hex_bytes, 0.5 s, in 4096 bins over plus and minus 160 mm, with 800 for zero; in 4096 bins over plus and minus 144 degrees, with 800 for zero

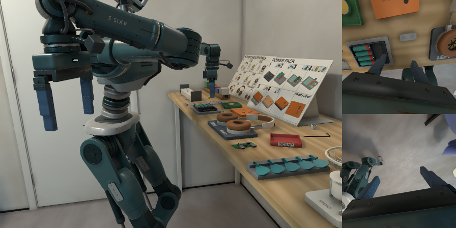R -202 124 515, 0 100 0, -27 0 -96, 110. L 196 237 1317, 0 100 1, -20 1 -98, 67. Base. Camera 1200, -1 24 97, 100 4 0

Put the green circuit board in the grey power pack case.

800800800800800800000962C9178B8007FD8C8644800800800
